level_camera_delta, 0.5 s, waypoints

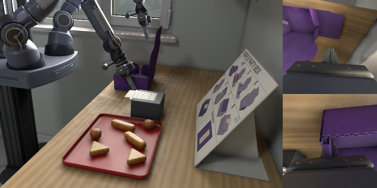R -16 413 1094, 48 87 -10, 18 1 98, 9. L 44 232 1462, 26 93 -25, 17 21 96, 3. Base. Camera 437, 2 38 93, 100 -5 0

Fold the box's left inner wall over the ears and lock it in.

R499503495515500497498 L503504506500501500497 B500500500
